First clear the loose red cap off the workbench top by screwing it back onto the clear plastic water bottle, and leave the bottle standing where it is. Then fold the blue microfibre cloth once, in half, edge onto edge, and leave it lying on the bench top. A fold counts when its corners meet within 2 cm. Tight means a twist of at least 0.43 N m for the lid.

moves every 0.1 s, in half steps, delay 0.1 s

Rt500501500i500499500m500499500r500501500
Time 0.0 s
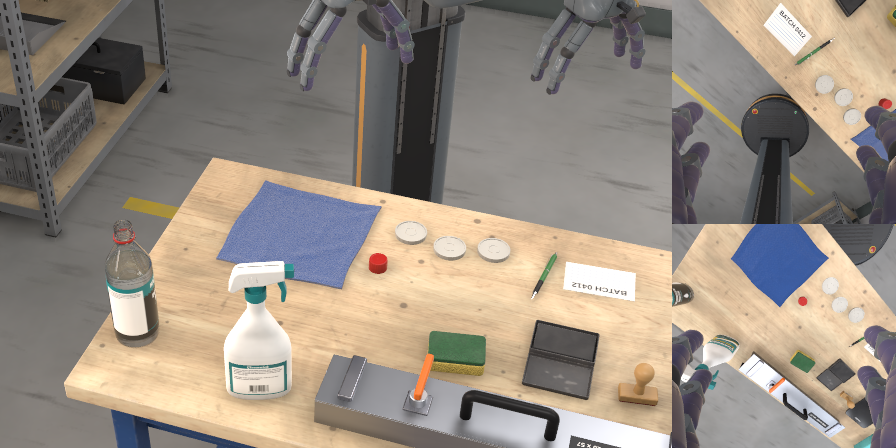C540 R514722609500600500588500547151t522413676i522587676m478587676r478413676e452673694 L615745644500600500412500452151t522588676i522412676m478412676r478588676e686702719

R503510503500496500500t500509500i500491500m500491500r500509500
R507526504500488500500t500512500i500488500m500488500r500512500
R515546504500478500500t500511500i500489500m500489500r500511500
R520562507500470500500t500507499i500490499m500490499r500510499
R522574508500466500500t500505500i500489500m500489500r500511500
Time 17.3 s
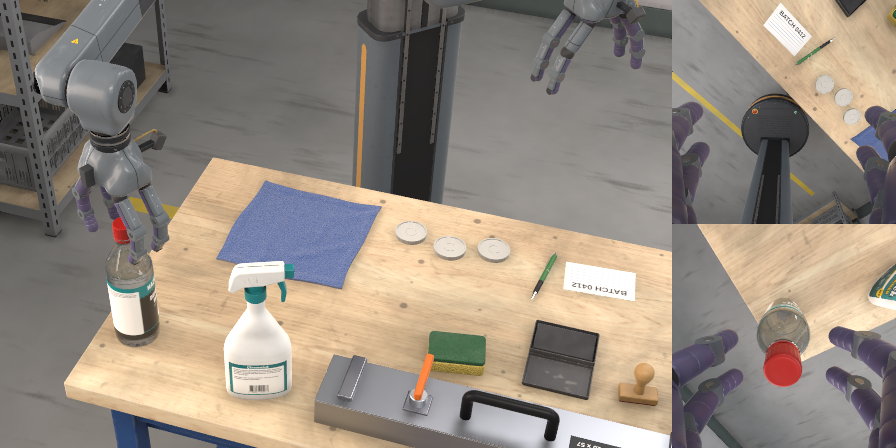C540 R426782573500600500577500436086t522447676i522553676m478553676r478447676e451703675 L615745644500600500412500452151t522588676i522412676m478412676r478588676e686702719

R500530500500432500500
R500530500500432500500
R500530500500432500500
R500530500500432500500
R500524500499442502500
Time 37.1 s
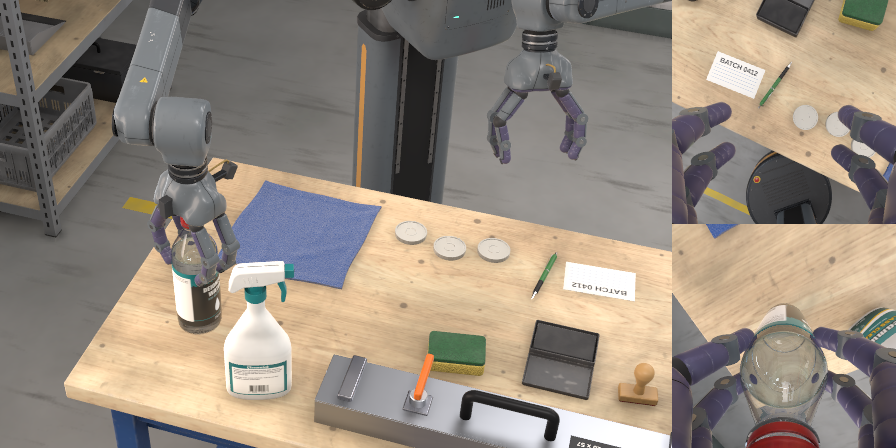C540 R452797575500600500575500434054t523464676i522537676m478537676r478463676e453714681 L597782635505594465401500486102t522561676i522440676m478440676r478560676e682731715

R591494519498482499500 L459518484472526502500
R591492519500482497500e500494503 L459518484472528502500
R588494520501482498500 L459520484473528504500
R587496518501482498500 L457520482472526505500
R588496520501482498500 L460520482472526508500
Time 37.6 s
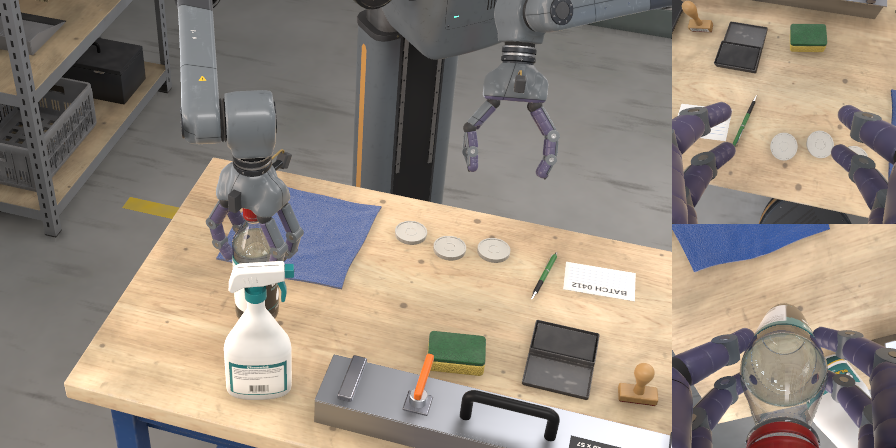C540 R479797581499600500586500449054t523464676i522536676m478537676r478463676e454711682 L583787629492581442401501515102t522561676i522440676m478440676r478560676e683735715

R591492519498482499500 L462522483474528509500
R591492519498482499500 L463524482474528509500
R590494518501482498500 L460528482473526511500
R587496518501482498500 L457532477474526512500
R587498518498482499500 L451542474476528513500
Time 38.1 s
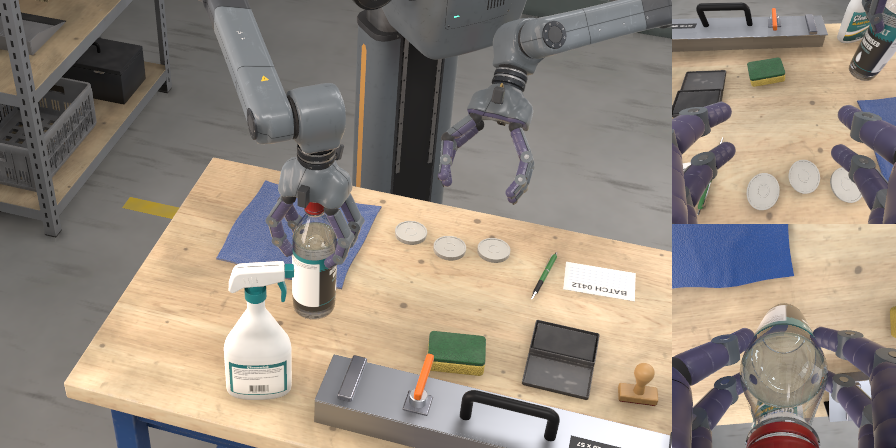C540 R503797586499600500593501464054t523464676i522536676m478537676r478463676e458708679 L571793623470563428408500539102t522561676i522440676m478440676r478560676e686744717

R584500518498482499500 L448548472476528516500
R565506516501488498500 L447552473476526516500
R543510511500492497500 L449554473477526518500
R519516506 L448554472479528519500
R503520503 L448554475479526519500
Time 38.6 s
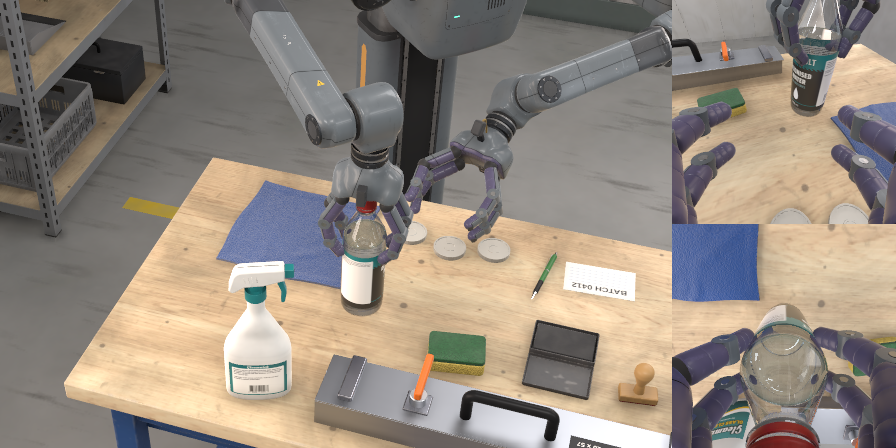C540 R521799589499600501597501476054t523464676i522536676m478537676r478463676e464705674 L557804616447544427419500559102t522561676i522440676m478440676r478560676e683759715

R497516500 L460544479481522516500
R500508500 L473532485488516511500
R503500503500500500500 L488516492494508508500
hold
hold
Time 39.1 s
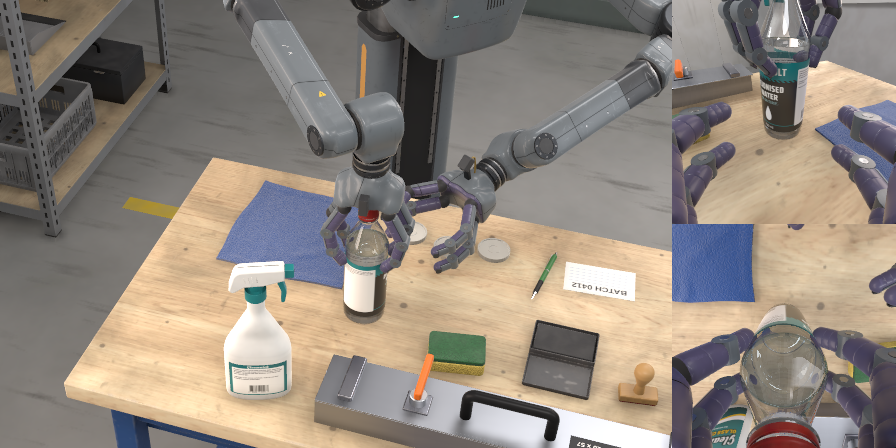C540 R523803589500600500597500478054t523464676i522536676m478536676r478463676e464706672 L545815610429525435433500574102t522561676i522440676m478440676r478560676e676768712

hold
R500498500 L475508474t500497500i500503500m500503500r500498500
L447518448t500493500i500506500m500506500r500494500
L434522439t500496500i500502500m500502500r500498500
R497502500t499507498i501491498m501490497r501510497 L437522441t500497500i500504500m500504500r500496500
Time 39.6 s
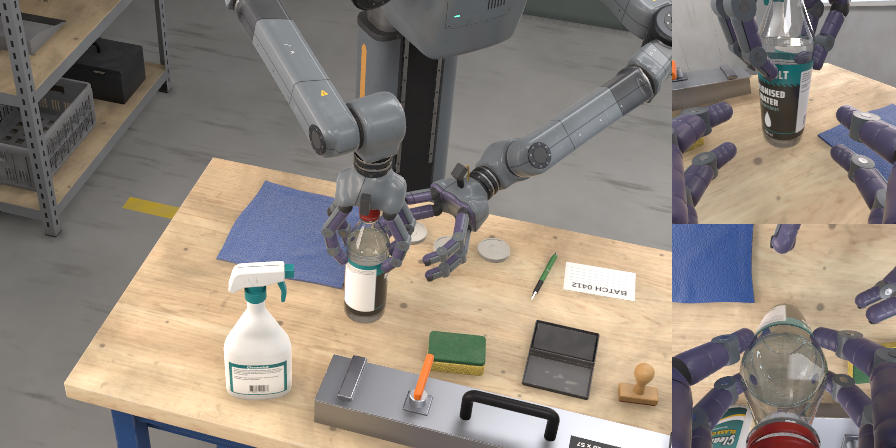C540 R523803590500600500597500478054t523464676i522536676m478536676r478463676e464706672 L539816605428524435433500574097t522558676i522442676m478442676r478558676e669769708

Rt500502499i500497499m500496499r500504499 L449516455i500504500m500504500r500496500
Rt500499500i500501500m500501500r500499500 L463512466
Rt500498500i500502500m500502500r500498500 L471510470t500498500
R500502500t500497500i500503500m500503500r500497500 L471510473t500496500i500508500m500508500r500493500
R500502500t500496500i500504500m500504500r500496500 L480506483t500486499i500521498m500521498r500479498
